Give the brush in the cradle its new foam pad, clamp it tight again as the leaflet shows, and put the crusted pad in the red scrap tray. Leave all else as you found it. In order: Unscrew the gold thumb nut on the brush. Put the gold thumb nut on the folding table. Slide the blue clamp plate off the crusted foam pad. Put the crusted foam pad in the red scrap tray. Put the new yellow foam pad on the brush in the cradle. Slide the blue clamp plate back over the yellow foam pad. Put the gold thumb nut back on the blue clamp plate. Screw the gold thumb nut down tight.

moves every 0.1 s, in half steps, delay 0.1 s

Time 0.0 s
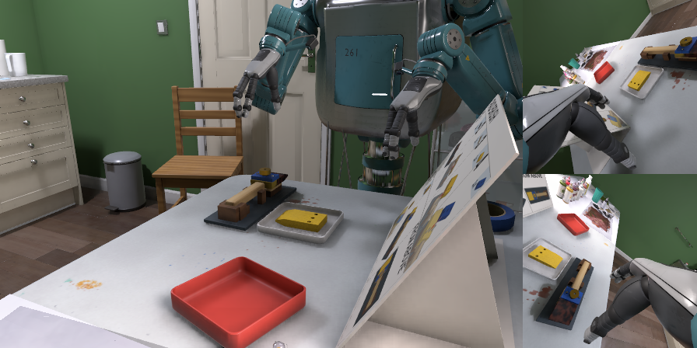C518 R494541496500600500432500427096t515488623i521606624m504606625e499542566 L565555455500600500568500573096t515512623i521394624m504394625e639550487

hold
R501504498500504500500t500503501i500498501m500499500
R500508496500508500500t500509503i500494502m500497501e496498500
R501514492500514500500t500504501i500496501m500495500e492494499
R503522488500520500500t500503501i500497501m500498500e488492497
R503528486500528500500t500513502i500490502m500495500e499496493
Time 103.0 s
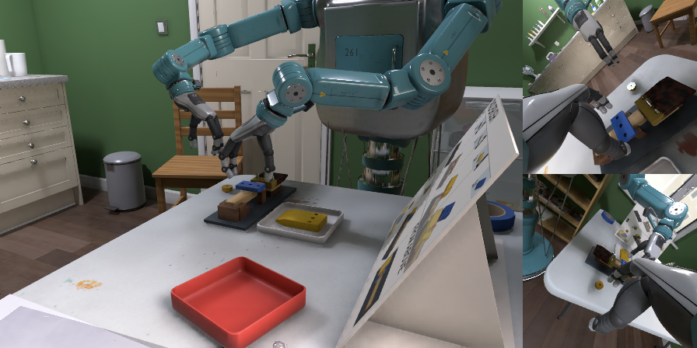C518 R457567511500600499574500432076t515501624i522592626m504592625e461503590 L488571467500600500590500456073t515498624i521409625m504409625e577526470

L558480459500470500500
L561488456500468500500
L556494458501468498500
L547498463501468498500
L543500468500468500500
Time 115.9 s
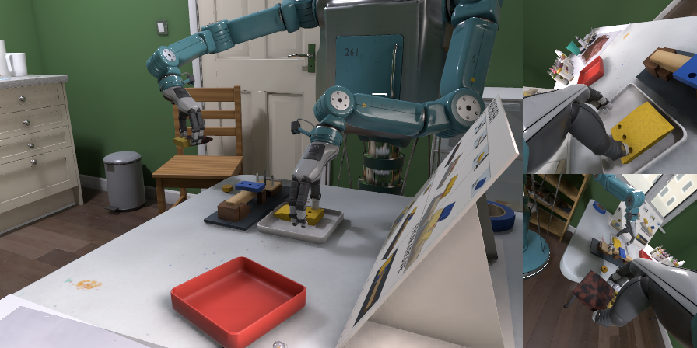C518 R446565527500600500560500420051t515513625i522578625m504579625e460499604 L516585443500600501545499589071t513497624i521411625m504411625e599543476

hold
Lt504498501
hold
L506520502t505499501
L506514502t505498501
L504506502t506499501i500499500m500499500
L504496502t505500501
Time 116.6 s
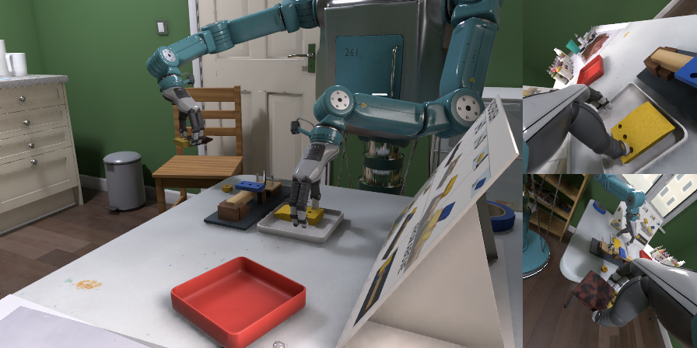C518 R446565527500600500560500420051t515513625i522578625m504579625e460499604 L516585442500600502545498589070t514496624i521411625m504411625e599543476

L501488503t505501500i500498500m500498500
L499480502t501502500
L499480508497502501500t498501499
R500500500i499489498m501492498 L498484516t497501500
L499490523500502500500
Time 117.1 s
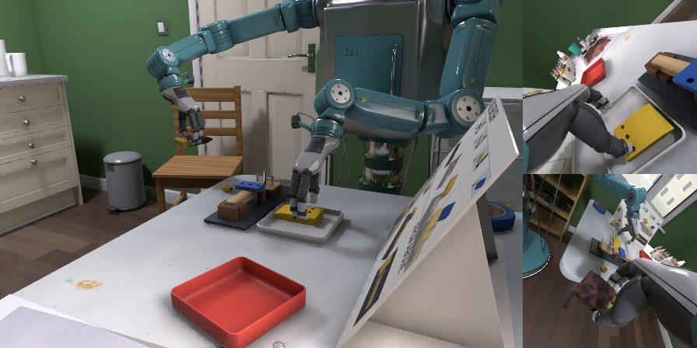C518 R445565527500600500560500420051t515513625i522578625m504579625e460499605 L516581444500600500545500589073t518497625i521409625m504409625e599544476

L500492526500502500500
L501496524500502500500t499500500
L498498521
L498500514
hold
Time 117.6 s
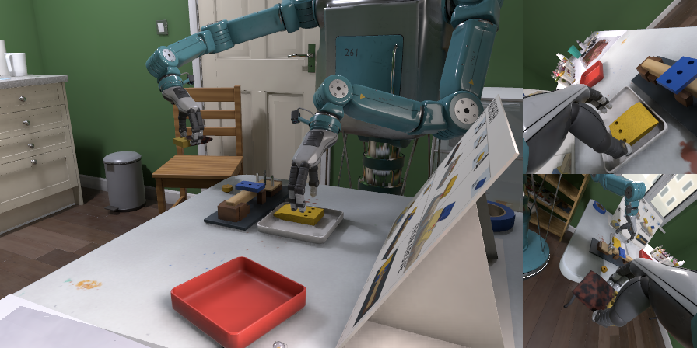C518 R445565527500600500560500420051t515513625i521578625m505578625e460499604 L516580449500600500546500589074t516498625i521409625m504409625e600545478

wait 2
L500502500i500501500m500501500
L500504500t500496500i500504500m500502500
L500508500t500501500i499500500m500501500
L498510499t500497500i500502500m500502500
L496512498t499500500m500502500
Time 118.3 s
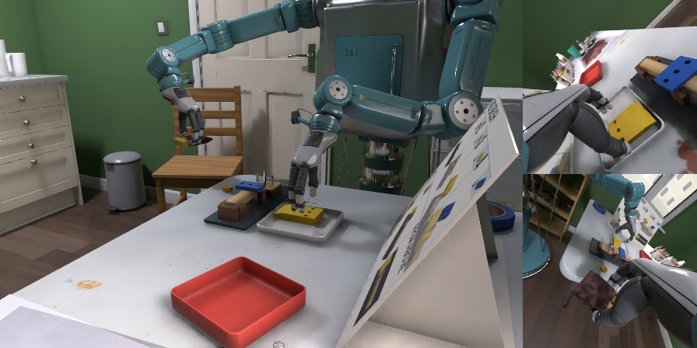C518 R446565527500600500560500420051t515513625i521578625m505578625e460499604 L516580450500600500546500589070t516496625i521411625m504410625e600545479

L496512498t500499500m500501500
L499510497t500495500i500504500m500502500
L499510497t500497500i500502500m500502500
L498508499t500498500i500502500
L500506500i500499500
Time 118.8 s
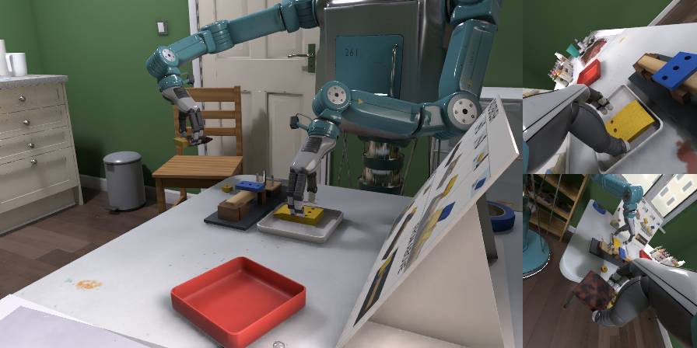C518 R446565527500600500560500420051t515513625i521578625m505578625e460499604 L515583450500600500546500589065t515493625i521414625m504412625e599545479

L500504500t500499500i500502500m500501500
Lt500494500i500505500m500502500
Lt500501500i500501500m500501500
Lt500501500i500498500
Lm500499500
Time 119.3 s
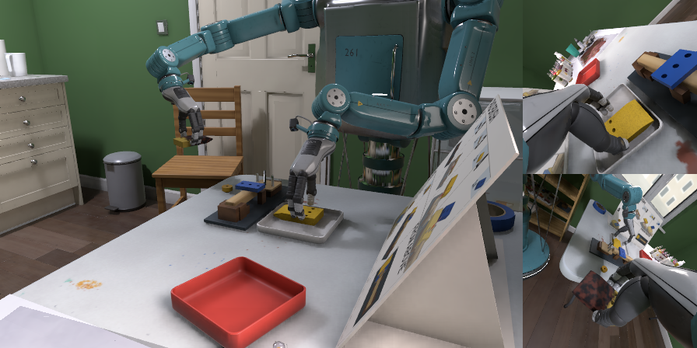C518 R445565527500600500560500420051t515513625i521578625m505578625e460499604 L515584450500600500546500589059t515490625i521417625m504414625e599545480

hold
hold
L501502503
L501506503
L499508502
L500508500
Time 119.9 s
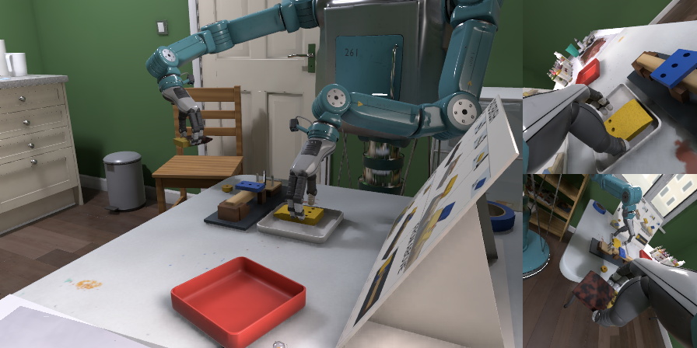C518 R445565527500600500560500420051t515513625i521578625m505578625e460499604 L515585450500600500546500589064t515493625i521414625m504414625e599545480

L500508500
L503508499
L502512501t500500499
L502514501
L502514501
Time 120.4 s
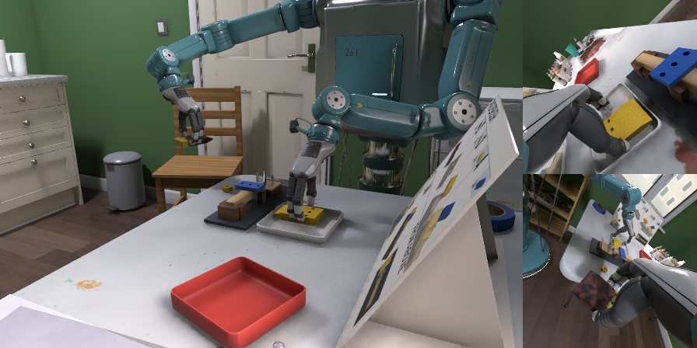C518 R446565527500600500560500420051t515513625i521578625m505578625e460499604 L515585450500600500546500589064t515493625i521414625m504414625e599545480

L503516499t500499500
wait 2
L504514502t501498501
L504512502
L504508502t501497501
L503506499
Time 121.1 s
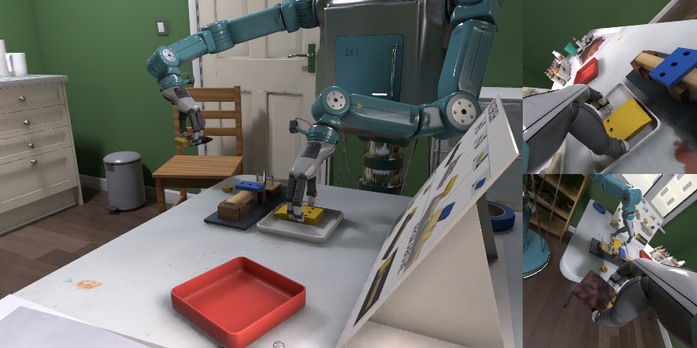C518 R446565527500600500560500420051t515513625i521578625m505578625e460499604 L515586450500600501546499589064t515493624i521414625m504414625e599545480

L503504499t501498501
L503502499
hold
L499502497
L498502495
L497502492t500498500
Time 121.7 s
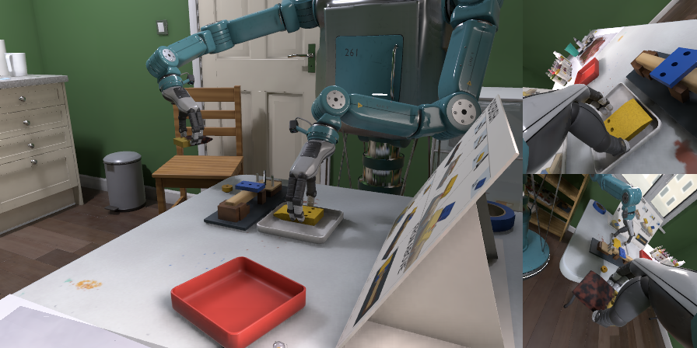C518 R446565527500600500560500420051t515513625i521578625m505578625e460499604 L515585450500600500546500589063t516492625i521414625m504414625e599545480

L497502492t500500499
Lt499501499
L498502499
L498504499
L498508499e500496494
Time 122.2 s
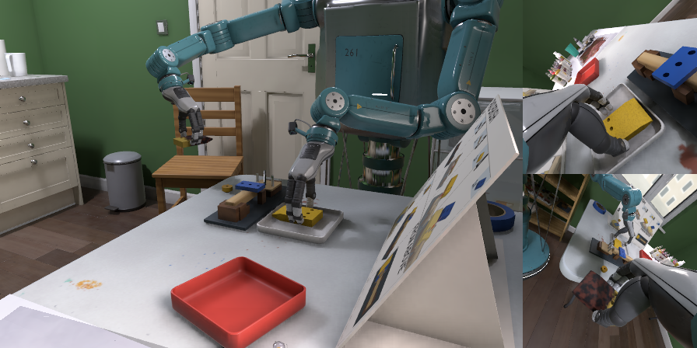C518 R445565527500600500560500420051t515513625i521578625m505578625e460499604 L514586448500600500546500589063t515492624i521414625m504414625e599545480

L500508500
L503506499
L502506501
hold
hold
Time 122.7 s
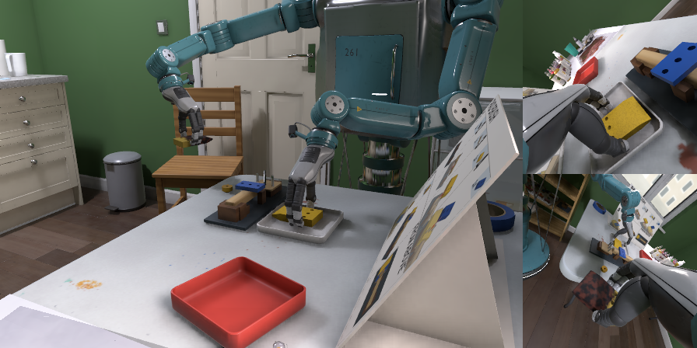C518 R445565527500600500560500420051t515513625i521578625m505578625e460499604 L514588448500600500546500589064t515493624i521414625m504414625e599545479

hold
Lt500494500i500505500m500506500
Lt500489500i500511500m500511500
Lt500495500i500502500m500501500
Lt500501500i500501500m499500500
Rt502520497i500489499m499492498 Lt500496500i500502500m500502500
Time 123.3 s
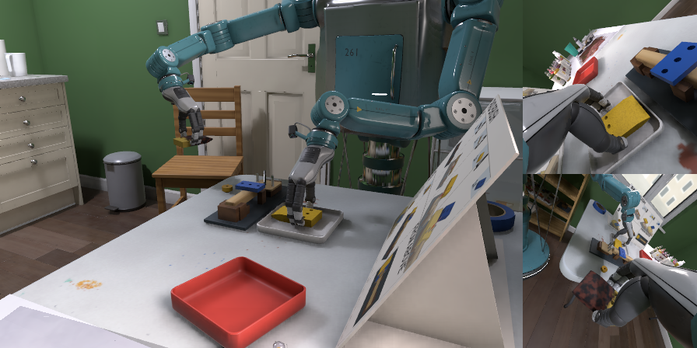C518 R446565527500600500560500420051t515513625i521578625m505578625e460499604 L514588448500600500546500589054t515488624i521419626m504418626e599545479

Lt501490499i500508499m500506499
Lt501483498i500511499m500507499
hold
Lt501483498i499511499m500507499
hold
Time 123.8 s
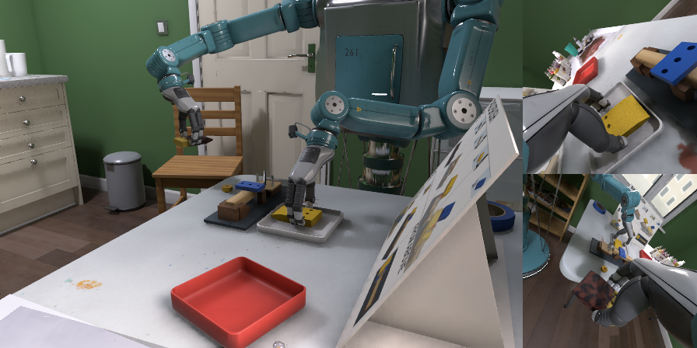C518 R446565527500600500560500420051t516513625i521578625m504578625e460499604 L514588448500600500546500589051t515487624i521421625m504420625e599545479

hold
L501494498
L501486498
L501478498
L502472501
